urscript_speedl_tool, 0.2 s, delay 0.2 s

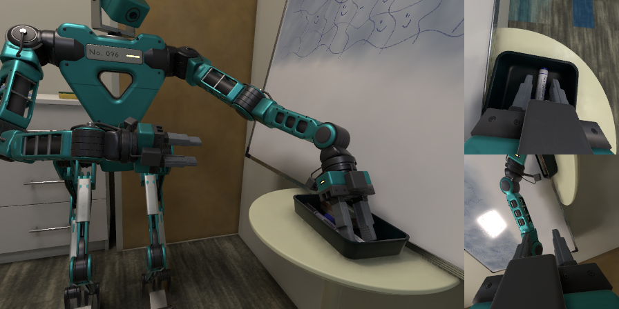R -79 139 601, 92 9 39, -18 96 21, 40. L 257 249 468, 16 79 -60, -97 0 -25, 35. Camera 891, 2 23 97, 100 -7 0

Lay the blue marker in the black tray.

speedl(in_tool([0.000, 0.000, 0.000, 0.00, 0.00, 0.00]), a=5) # right
rq_move(146) # right
speedl(in_tool([0.036, 0.001, -0.071, 0.00, 0.00, 0.00]), a=5) # left
rq_move(160) # left
